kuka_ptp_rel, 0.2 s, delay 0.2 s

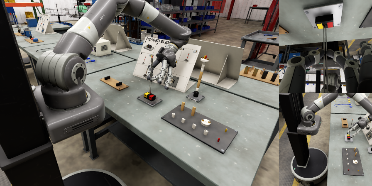R joints -32 54 -48 82 -21 132 27, 517 37 143, -71 3 -70, -10 -99 5, 3, tips 0 -15 175, 30 100 175, 0 11 177, -30 95 177. Torso joints 709. Camera -52 -535 504, 56 66 -50, 77 -64 2

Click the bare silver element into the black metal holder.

PTP_REL {A1 0.08, A2 0.25, A3 0.04, A4 -0.07, A5 0.27, A6 -0.20, A7 0.07}
GRIP(0.0)
